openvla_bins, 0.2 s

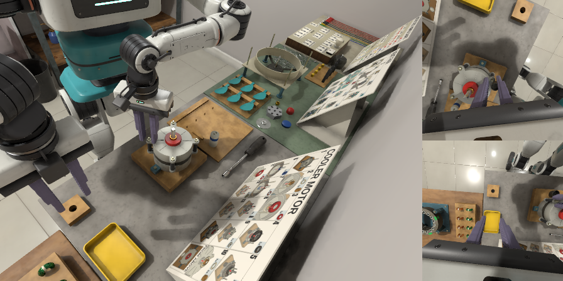R -268 107 458, -13 63 76, 69 -50 53, 39. L -177 -11 677, -13 63 77, -97 -23 2, 23. Base. Camera 654, 13 -63 -76

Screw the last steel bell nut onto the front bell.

128 128 128 128 128 128 79 128 128 128 128 128 128 48 128 128 128
